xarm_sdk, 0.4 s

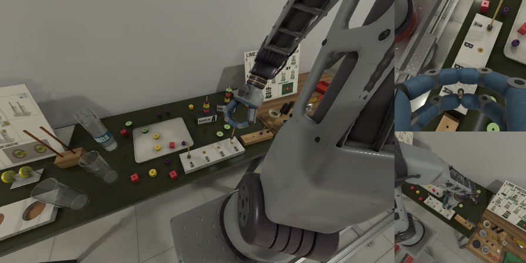R 576 -88 165, -23 47 -86, 90 43 -1, 0, tips 18 -7 130, 18 4 129, -18 8 131, -18 -7 131. Base. Head -21 48. Camera 305 162 519, 62 -24 -75, -36 -93 0
arm.set_servo_cartesian([575.6, -88.2, 165.4, -179.6, -31.1, 115.0])
arm.set_gripper_position(0)
arm.move_thumb(18.4, -6.8, 129.7)
arm.move_index(18.4, 4.5, 129.4)
arm.move_middle(-18.4, 7.6, 131.4)
arm.move_ring(-18.4, -7.4, 131.4)
base.move(0.0, 0.0, 0.0)
head.move(-21.2, 48.4)

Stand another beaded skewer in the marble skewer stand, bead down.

arm.set_servo_cartesian([574.7, 4.6, 164.4, -179.9, -31.4, 115.0])
arm.move_thumb(18.4, -2.7, 127.2)
arm.move_index(18.4, -2.6, 125.4)
arm.move_middle(-18.4, -2.5, 125.2)
arm.move_ring(-18.4, 2.7, 125.1)
